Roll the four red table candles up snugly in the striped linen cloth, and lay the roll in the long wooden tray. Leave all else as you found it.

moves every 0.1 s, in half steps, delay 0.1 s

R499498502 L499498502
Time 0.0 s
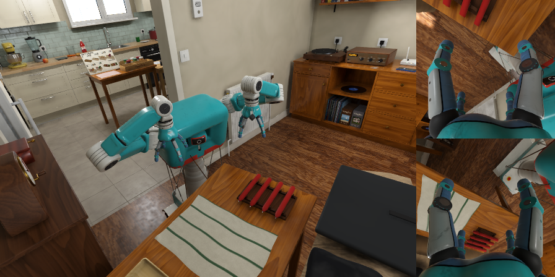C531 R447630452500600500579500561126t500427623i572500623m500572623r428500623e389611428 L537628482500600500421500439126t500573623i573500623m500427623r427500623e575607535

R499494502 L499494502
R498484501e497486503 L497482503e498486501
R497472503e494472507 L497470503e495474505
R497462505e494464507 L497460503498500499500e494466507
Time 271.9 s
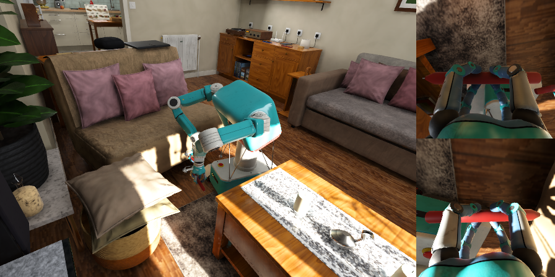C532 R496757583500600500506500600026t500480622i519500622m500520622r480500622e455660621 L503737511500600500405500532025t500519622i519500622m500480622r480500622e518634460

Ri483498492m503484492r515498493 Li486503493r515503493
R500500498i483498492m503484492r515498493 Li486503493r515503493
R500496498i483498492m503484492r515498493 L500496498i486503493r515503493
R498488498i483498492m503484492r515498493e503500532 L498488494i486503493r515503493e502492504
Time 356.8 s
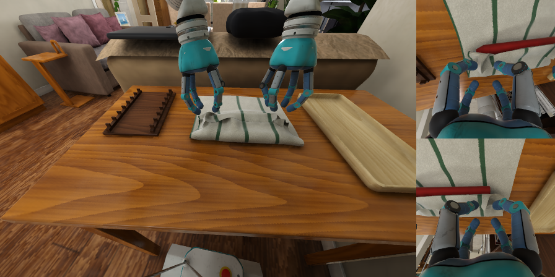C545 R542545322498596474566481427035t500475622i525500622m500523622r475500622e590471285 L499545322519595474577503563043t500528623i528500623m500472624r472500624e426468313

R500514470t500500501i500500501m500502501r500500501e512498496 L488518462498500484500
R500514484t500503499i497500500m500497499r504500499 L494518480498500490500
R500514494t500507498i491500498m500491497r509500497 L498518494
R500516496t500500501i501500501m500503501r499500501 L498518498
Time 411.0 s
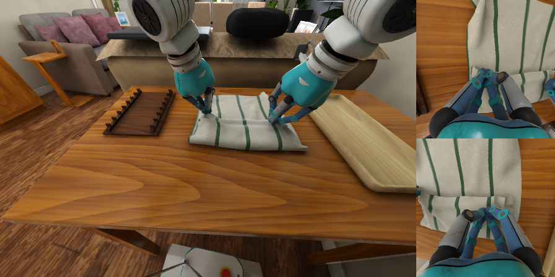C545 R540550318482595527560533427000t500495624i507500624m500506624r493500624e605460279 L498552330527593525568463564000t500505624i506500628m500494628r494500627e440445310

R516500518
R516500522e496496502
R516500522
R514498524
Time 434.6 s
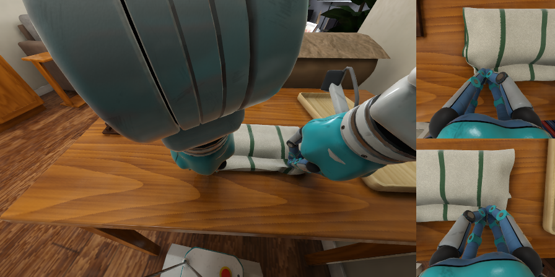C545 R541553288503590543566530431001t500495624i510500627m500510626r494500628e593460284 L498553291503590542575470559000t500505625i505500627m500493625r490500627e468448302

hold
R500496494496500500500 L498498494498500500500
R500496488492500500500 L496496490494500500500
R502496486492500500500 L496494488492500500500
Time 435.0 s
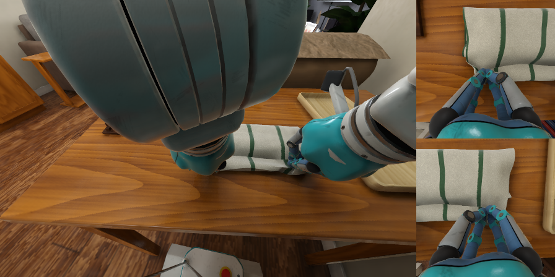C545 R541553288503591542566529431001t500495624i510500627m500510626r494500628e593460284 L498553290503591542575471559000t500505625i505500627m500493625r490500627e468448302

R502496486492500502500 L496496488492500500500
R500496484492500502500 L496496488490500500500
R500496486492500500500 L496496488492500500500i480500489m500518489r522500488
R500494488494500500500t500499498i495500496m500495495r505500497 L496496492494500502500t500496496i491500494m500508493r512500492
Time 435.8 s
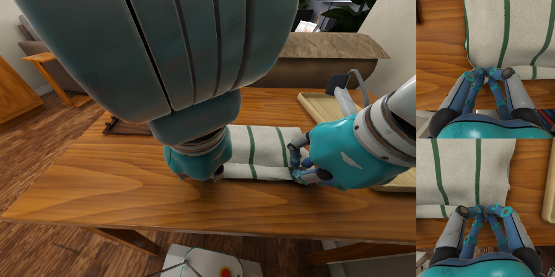C545 R541553283502594534566524428013t500487624i513500624m500514624r490500627e595459284 L497553286502594533575477562009t500512624i508500625m500489623r488500624e465447304

R500492496498500500500t500493499m500507500 L500492496m500492500r492500500e506488496
R500480498494500500500r497500500 L500480498494500500500t500503500e490478500
R502468500488500500500r499500500 L500466500488500500500e470466506
R502452504480500500500 L498452504480500502500e458452504
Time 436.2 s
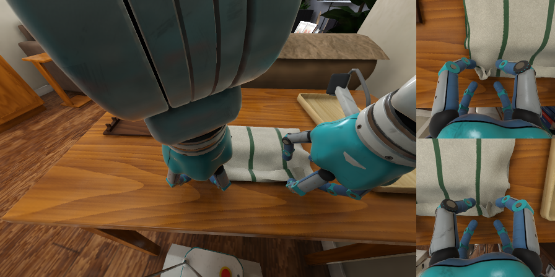C545 R541552283502595532566522428049t500468623i532500623m500531623r468500623e595457283 L497552286502595531575478562050t500532623i531500623m500469623r468500623e464446303

R500442506478500502500 L500444506478500502500e454446502
R498460502486500502500 L502460502486500500500e470468500
R498484500 L500484500494500500500e488490500
R500496500498500500500
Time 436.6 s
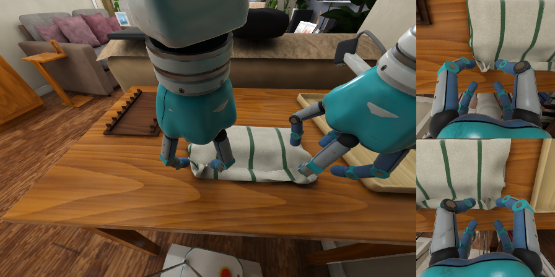C545 R541543283502598520566514426050t500468623i532500623m500532623r468500623e597446280 L497543287501598519575487564050t500532623i532500623m500468623r468500623e456436304

R500496500
hold
hold
R484498516496500500500t500495500i504500500m500505500r495500500 L470484514498500500500t500503500i503500500m500497500r497500500
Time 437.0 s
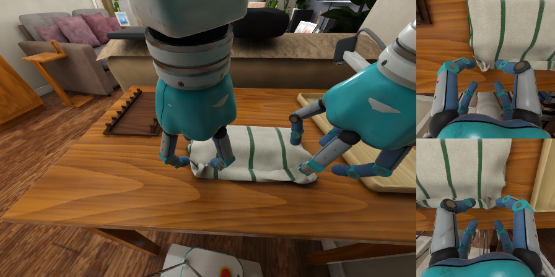C545 R541542283502598518566513426050t500468623i532500623m500532623r468500623e597445280 L497542287501598518575488564050t500532623i532500623m500468623r468500623e456436304

R468496536492500500500 L442470528496500500500t500504500i504500500m500495500r496500500
R460496544492500500500t500488500i512500500m500512500r488500500e464496514 L430466532496500500500t500505500i505500500m500494500r495500500e420462502
R462496542492500500500t500497500i504500500m500504500r496500500 L432468528496500500500m500496500r496500500e422464496
R464496542492500500500t500491500i510500500m500510500r490500500 L432468528496500500500t500505500i505500500m500495500r495500500e416468492
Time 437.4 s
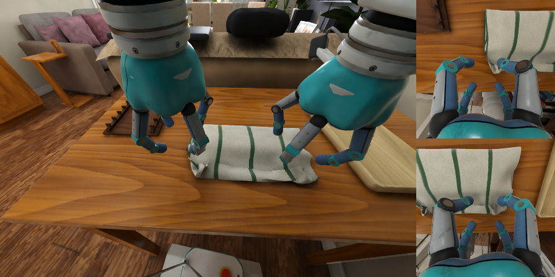C545 R536542290502599513566509425062t500462623i537500623m500537623r463500623e593445282 L487538291501599515575489565058t500536623i535500623m500464623r465500623e444431305

R460496544492500502500t500497500i504500500m500504500r496500500 L428468530496500500500r496500500
R460498542492500502500t500489500i512500500m500512500r488500500 L428466534496500502500t500505500i506500500m500494500r494500500
R464498540492500500500t500497500i504500500m500504500r496500500 L430468534496500502500i504500500m500496500r496500500
R466498540490500500500t500490500i510500500m500510500r490500500 L430470532496500500500t500506500i506500500m500494500r494500500
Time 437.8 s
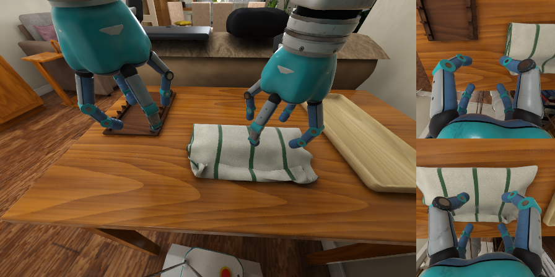C545 R527542299501600507565505425078t500454623i546500623m500546624r454500623e586448285 L471531298501599512576491565068t500541623i540500623m500460623r460500623e424424302

R466498540492500502500t500485500i516500500m500515500r485500500 L434472530496500500500t500504500e404502474
R478496524t500477500i523500500m500523500r477500500 L460482518e438508484
R492496508500500500500 L486492504i502500500e480506496
R502496500500500500500m500509499 L500494498500500502500
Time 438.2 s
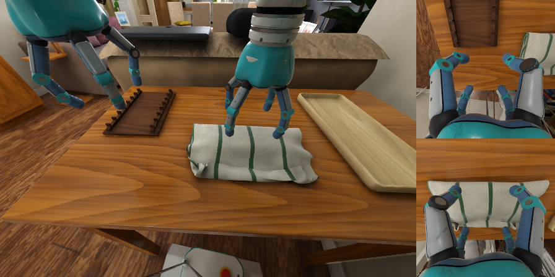C545 R520542307500600501565500424114t500436624i564500624m500563624r437500624e580452287 L458527305501600509575493565078t500546623i545500623m500454623r455500623e405424297

hold
hold
hold
Rt500495497i506500497m500506497r495500497
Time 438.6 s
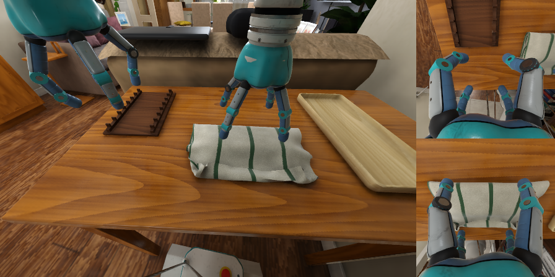C545 R521543307500600501565500424126t500427623i573500623m500572623r427500623e580452287 L458527305500600509576494565079t500546623i546500623m500454623r454500623e405424297

Rt500483491i517500491m500518491r483500491
Rt500474482i526500482m500527482r474500482
Rt500475480i526500479m500526479r474500479
Rt500484485m500517484
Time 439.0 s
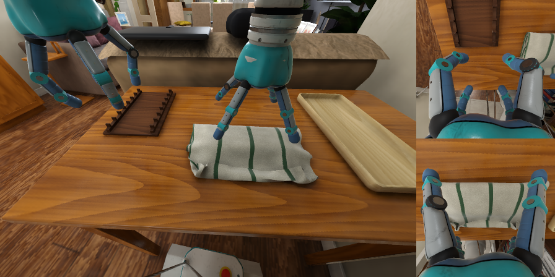C545 R521543307500600501565500424126t500411614i589500615m500589615r412500615e580452287 L458527305500600509576494565079t500546623i546500623m500454623r454500623e405424297

Rr491500490
Ri504500495
hold
R500500498t500502502i497500503m500496505r502500503
R500512496t500512510i489500509m500488510r511500509
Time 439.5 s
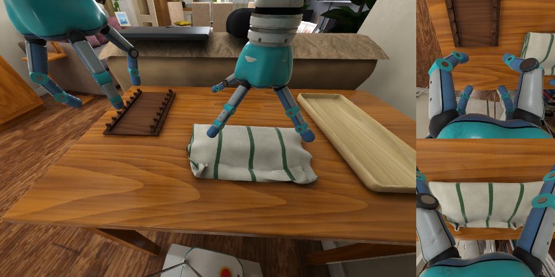C545 R521543307500600501565500424126t500396600i603500601m500604600r397500601e580452287 L458527305500600509576494565079t500546623i546500623m500454623r454500623e405424297

R502524492t500511509i491500508r511500509
R502530492t500505503i491500506m500489507r512500509
R502530494498502500500i489500507m500489508r511500508
R502530496t500498497m500495504r504500503
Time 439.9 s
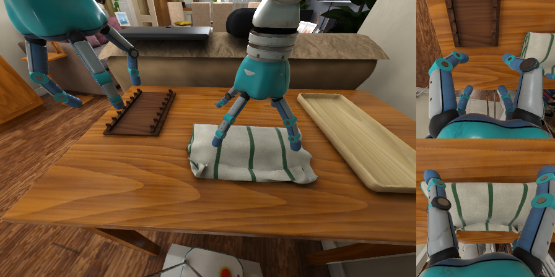C545 R521548306500600501565500424126t500410614i593500611m500591611r408500611e579455288 L458527305500600509576494565079t500546623i546500623m500454623r454500623e405424297

R502530498t500506503i497500502m500495504r502500501
R500530498t500507505i497500502m500496502r504500502
R500526498t500507505
R502516498t500503502i499500501r501500501
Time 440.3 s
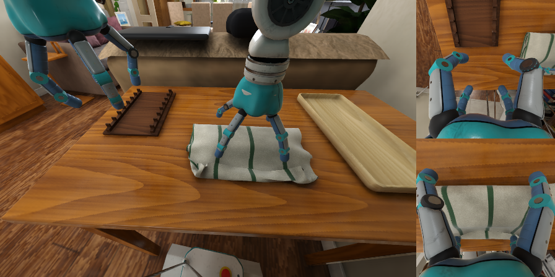C545 R521555306501600500565499424126t500412613i585500615m500584616r414500615e578461288 L458527305500600509576494565079t500546623i546500623m500454623r454500623e405424297

Rt500503502i494500503m500494503r506500503
Ri499500501m500501500r501500501
Rt500504502i495500503m500497502r505500503
Rt500503502i498500501m500499501r501500501
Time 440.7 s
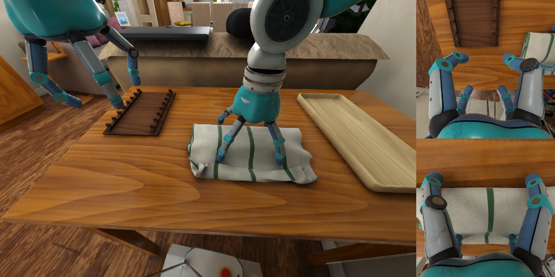C545 R521558306501600500565500424126t500417617i581500618m500581618r419500618e578462288 L458527305500600509576494565079t500546623i546500623m500454623r454500623e405424297

R498494500t500504503i496500502m500496502r504500502
Rt500503503
Rt500501500
Rt500505502i492500504m500492504r508500504
Rt500505503i497500502m500498502r502500502
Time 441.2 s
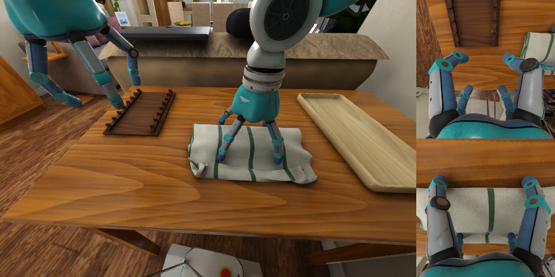C545 R521557306500600500565500424126t500421620i578500620m500578620r422500620e578462288 L458527305500600509576494565079t500546623i546500623m500454623r454500623e405424297

Ri498500502m500498502r502500502
Rt500503502i495500502m500495502r505500502
Rt500503501i496500501m500495501r505500501
Rt500504501i496500501m500495501r505500501
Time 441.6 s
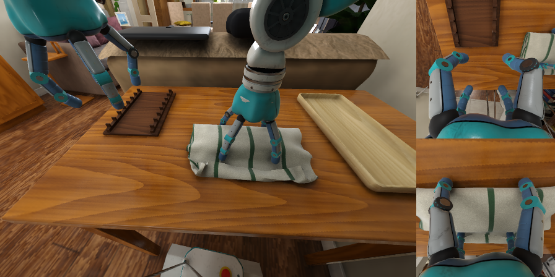C545 R521557306501600500565500424126t500426623i574500622m500574622r426500622e578462288 L458527305500600509576494565079t500546623i546500623m500454623r454500623e405424297

Rt500503500m500499500r501500500
Rt500503501i493500502m500494502r506500502
Rt500506502i488500503m500489503r511500503
Ri488500502r511500502
